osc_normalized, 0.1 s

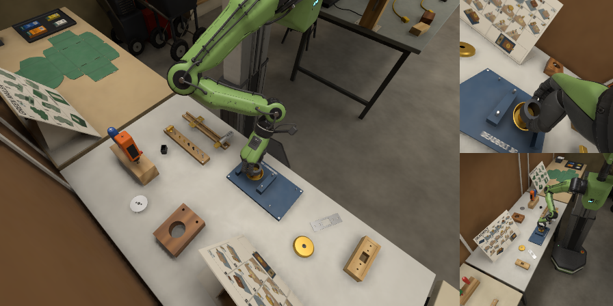R 191 -405 75, 5 0 -100, -11 -99 0, 37, tips 15 16 124, 24 70 126, 6 67 125, -10 43 56. Base. Camera 355 -794 806, -31 45 -84, 82 58 1

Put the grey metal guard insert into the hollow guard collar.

[0.001, 0.003, -0.001, 0.000, 0.000, 0.000, 0.53, 0.000, 0.000, 0.000, 0.000, 0.000, 0.000, 0.000, 0.000, 0.000, 0.000, 0.000, 0.000, 0.000, 0.000, 0.000]
